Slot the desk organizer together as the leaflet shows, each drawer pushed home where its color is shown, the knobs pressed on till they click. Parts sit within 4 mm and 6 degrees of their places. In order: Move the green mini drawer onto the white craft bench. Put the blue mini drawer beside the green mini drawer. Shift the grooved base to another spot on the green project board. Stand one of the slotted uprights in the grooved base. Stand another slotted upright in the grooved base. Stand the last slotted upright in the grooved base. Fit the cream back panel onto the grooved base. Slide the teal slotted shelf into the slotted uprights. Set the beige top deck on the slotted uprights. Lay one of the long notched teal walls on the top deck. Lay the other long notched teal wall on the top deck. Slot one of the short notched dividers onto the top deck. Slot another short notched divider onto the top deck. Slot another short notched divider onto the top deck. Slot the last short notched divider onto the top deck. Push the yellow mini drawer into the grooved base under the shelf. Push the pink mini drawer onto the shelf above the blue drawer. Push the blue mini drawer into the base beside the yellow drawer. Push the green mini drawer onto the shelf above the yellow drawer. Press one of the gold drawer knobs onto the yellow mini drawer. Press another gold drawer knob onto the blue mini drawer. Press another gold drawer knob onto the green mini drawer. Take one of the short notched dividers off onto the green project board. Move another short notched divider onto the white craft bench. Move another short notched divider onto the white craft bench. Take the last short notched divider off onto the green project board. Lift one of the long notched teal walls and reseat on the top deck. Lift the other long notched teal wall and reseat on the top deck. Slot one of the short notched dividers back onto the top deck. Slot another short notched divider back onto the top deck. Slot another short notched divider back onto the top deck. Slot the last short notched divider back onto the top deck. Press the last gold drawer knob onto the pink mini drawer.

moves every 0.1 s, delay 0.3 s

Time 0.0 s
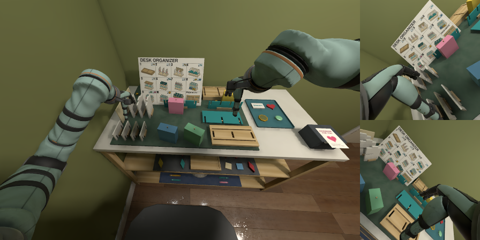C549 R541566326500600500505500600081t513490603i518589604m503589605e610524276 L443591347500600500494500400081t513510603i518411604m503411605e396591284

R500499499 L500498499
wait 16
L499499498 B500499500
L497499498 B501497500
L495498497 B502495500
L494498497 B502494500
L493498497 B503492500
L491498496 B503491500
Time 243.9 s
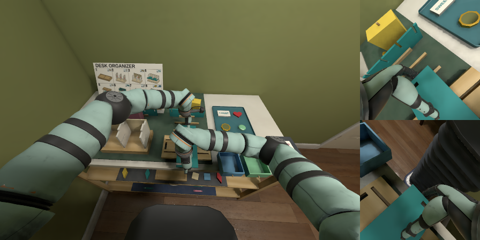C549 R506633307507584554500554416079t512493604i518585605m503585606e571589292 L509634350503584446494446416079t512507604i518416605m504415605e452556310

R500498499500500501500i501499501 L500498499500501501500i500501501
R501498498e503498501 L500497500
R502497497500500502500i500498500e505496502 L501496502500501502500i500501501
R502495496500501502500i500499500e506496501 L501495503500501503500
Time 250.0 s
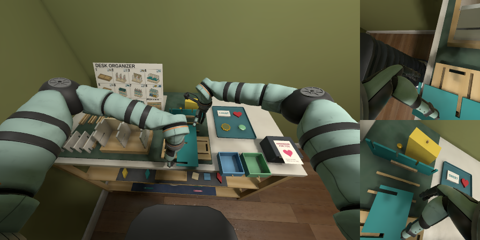C549 R520621350471584453545555570080t512493604i518586605m503585606e574551302 L494621308530584545546446570080t512507604i518414605m504415605e427547310

R487502502500485500500 L514502495500485500500
R487504501500485500500 L515503496500486500500
R488505501501486500500 L514504496500486500500
R489505500501488500500 L511505496500488499500
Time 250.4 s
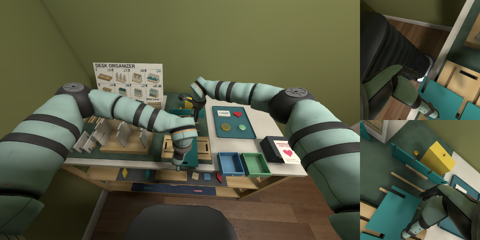C549 R515622353482584448527555579080t512493604i518586605m503585606e566552304 L499622306518584551528446579080t512507604i518414605m504415605e432551311

R491506499500491500500 L508507497501491499500
R494508498500494500500 L505509498501494500500
R497510497 L503510499500497500500
R499510497 L501510501
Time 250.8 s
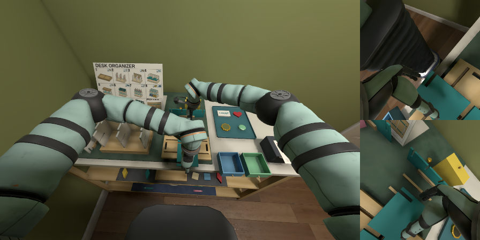C549 R510624354494584446510555583080t512493604i518586605m503585606e559554304 L505624304507584553511446584080t512507604i518414605m504415605e438556311

R500508497 L500509501
R500505498 L500506500
R500503498 L500503499
hold
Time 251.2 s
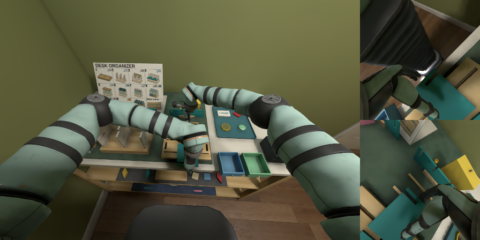C549 R508629353497584445505555583080t512493604i518586605m503585606e557557304 L506629304504584554506446584080t512507604i518414605m504415605e440559310

hold
hold
R501500498 L500502500
R502502497 L500505501
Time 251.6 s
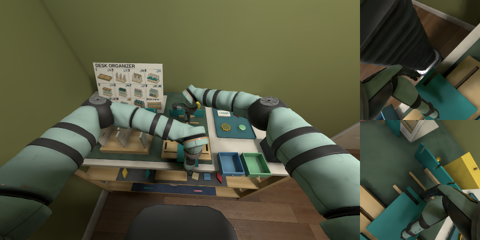C549 R508631353497584445505555583080t512493604i518586605m503585606e557559304 L506631305504584554506446584080t512507604i518414605m504415605e441561310

R502503496 L501504503
R502502496 L501503505
R502500495e503505499 L501501505
R501499495 L500499504
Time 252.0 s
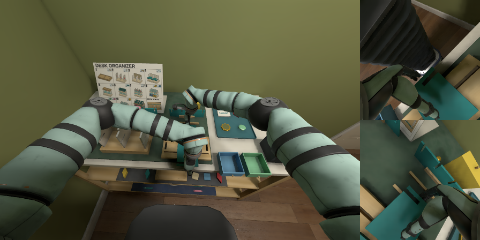C549 R509632352497584445505555584080t512493604i518586605m503585606e557559304 L507633305504584554506446584080t512507604i518414605m504415605e441562310

L500498502
hold
hold
Ri500499500
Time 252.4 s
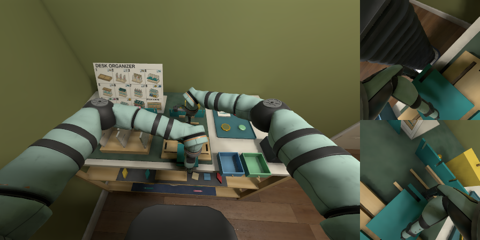C549 R509633351497584445505555584080t512493604i518586605m503585606e559560304 L507634308504584554506446584080t512507604i518414605m504415605e441562310

Li500501500
R500498498 L500499500
Li500501500
hold
hold
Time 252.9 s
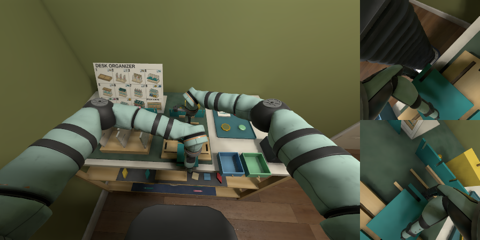C549 R509633351497584445505555584080t512493604i518585605m503585606e559560304 L507634308504584554506446584080t512507604i518414605m504415605e441562310

hold
R500499498 L500499500
R500499497
L500499500
R501498497 L500499501
hold
Ri500498501 Li500502501
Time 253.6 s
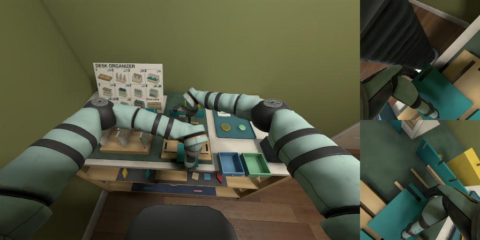C549 R509633351497584445505555584080t512493604i518586605m503585606e559560304 L507634308504584554506446584080t512507604i518414605m504415605e441562310

hold
Ri500496501
Li500505501
R499499497i500495501 L500499501
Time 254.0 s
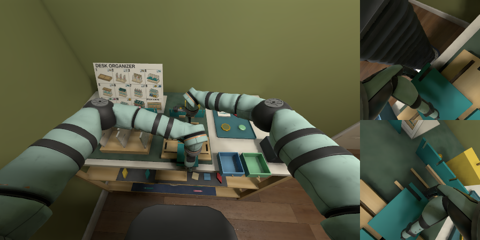C549 R510633351497584446505555584081t512493604i518588605m503585606e560560304 L507634309504584554506446584081t512507604i518412605m504415605e441562310

Li500505501
hold
Ri500495502
hold
R500498498 L500498500
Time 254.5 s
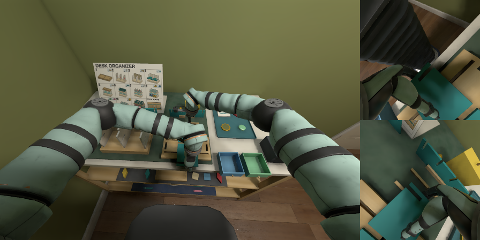C549 R509633350497584446505555584080t512493604i518587605m503585606e560560304 L507634309504584554506446584080t512507604i518414605m504415605e441562310

R500497497i500493502 L500496500i499505502
R500494497 L500494501
R500492498 L499492501
R500491497i500493502 L499491500i500509503
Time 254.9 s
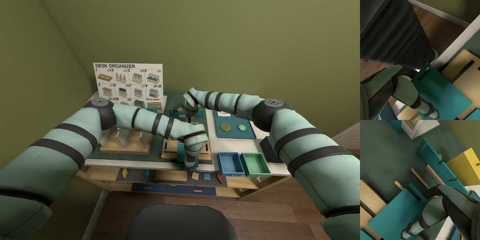C549 R509633350497584446505554584080t512493604i518587605m503585606e560560304 L507634309504584554506446584080t512507604i518413604m504415605e441562310

R501489496500501500500 L499490500501501500500
R502489495500503500500i500492502 L498489499500503500500i500508502
R503491494499505500500 L495490498500506500500i500509502
R505492493499507500500i499491502 L494492497501508500500
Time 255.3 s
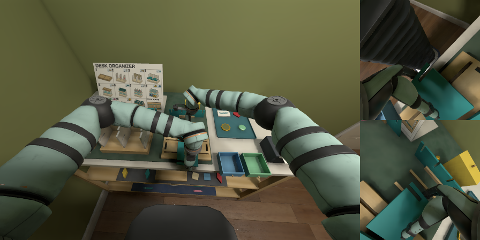C549 R510630350497584446506554584081t512493604i518588605m503585606e561558304 L507631308504584554506446584081t512507604i517412605m504415605e441560310

R507493491499510500500 L492493497501510500500
R508494490499511500500 L491493497500511500500i500507502
R508494489500511500500 L492494497500511500500
R508494488500512500500 L491494497500512500500
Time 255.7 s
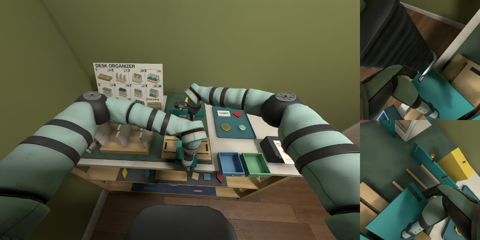C549 R511627349493584446512554583080t512493604i518586605m503585606e564555304 L505628307508584553512446583079t512507604i517415605m504415605e439557311

R508495488499512500500 L491495497501512500500
R507496488499511500500 L491496498501512500500
R507497488499511500500i500493502 L492497498500512500500
R507497487499512500500 L492497498500511500500i500509502
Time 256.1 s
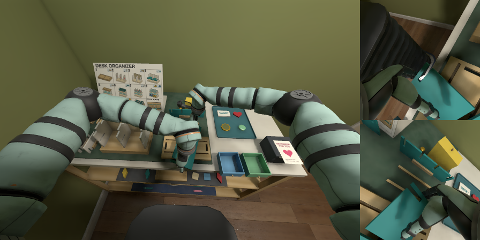C549 R515624345482584449528554580080t512493604i517585605m503585606e571553303 L501625306519584551528446579080t512507604i518413605m504415605e435554311

R507497487499512500500 L492497499500512500500
R506497487499511500500 L493497500501512500500
R506497486499511500500 L493497500501512500500
R506498485499512501500i501491502 L493496500500512500500
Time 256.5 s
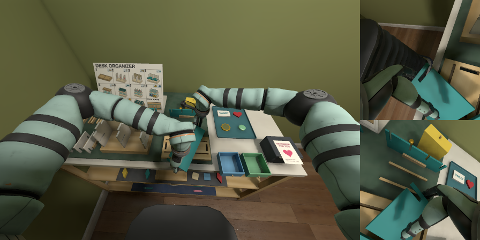C549 R518624341474584453541554573080t512493604i517587605m503586606e577552302 L497624304527584546542446573079t512507604i518415605m504415605e431551311

R505498485499512501500 L493496500500512500500
R505497486499511500500 L493497500501512500500
R505497486500511500500 L494497500501511500500
R504497484500512500500 L495497501500512500500
